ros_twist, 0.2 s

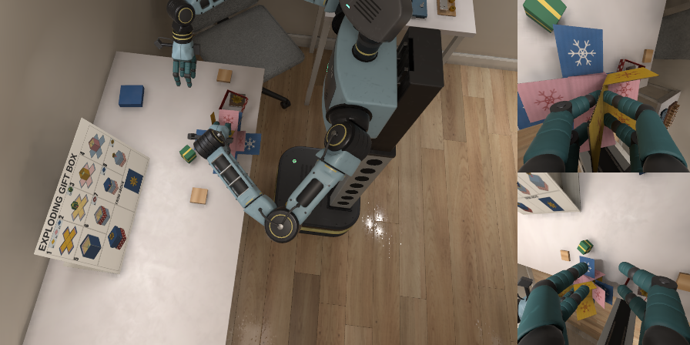R 579 -27 1030, -1 42 -91, 2 -91 -42, 40, tips 19 -28 131, 19 28 131, -19 28 131, -19 -29 131. L 434 123 948, -4 -57 -82, 1 -82 57, 0, tips 18 4 128, 19 -6 129, -19 -5 131, -19 5 129. Base. Camera 270 706 2118, 2 -37 -93, -99 -12 2

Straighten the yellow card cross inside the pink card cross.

right_twist: {linear: {x: 0.000, y: 0.000, z: 0.000}, angular: {x: 0.00, y: 0.00, z: 0.00}}
right_gripper: {position: 0.041}
right_thumb: {thumb_x: 0.000, thumb_y: 0.000, thumb_z: 0.000}
right_index: {index_x: 0.000, index_y: 0.000, index_z: 0.000}
right_middle: {middle_x: 0.000, middle_y: 0.000, middle_z: 0.000}
right_ring: {ring_x: 0.000, ring_y: 0.000, ring_z: 0.000}
left_twist: {linear: {x: 0.002, y: -0.002, z: -0.025}, angular: {x: 0.00, y: 0.00, z: 0.00}}
left_gripper: {position: 0.000}
left_thumb: {thumb_x: 0.000, thumb_y: 0.000, thumb_z: 0.000}
left_index: {index_x: 0.000, index_y: 0.000, index_z: 0.000}
left_middle: {middle_x: 0.000, middle_y: 0.000, middle_z: 0.000}
left_ring: {ring_x: 0.000, ring_y: 0.000, ring_z: 0.000}
cmd_vel: {linear: {x: 0.000, y: 0.000}, angular: {z: 0.00}}
